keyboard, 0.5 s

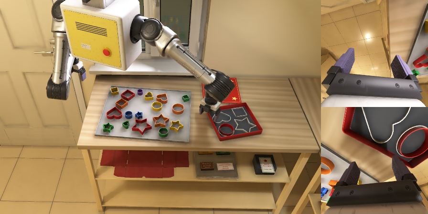R 276 1239 1240, 0 100 0, 80 -1 -60, 83. L -513 1171 1507, 0 100 0, 92 0 -40, 94. Base. Camera 1319, 0 69 72, 100 0 0

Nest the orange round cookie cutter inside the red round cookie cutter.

R> a91 f2 w57 q4
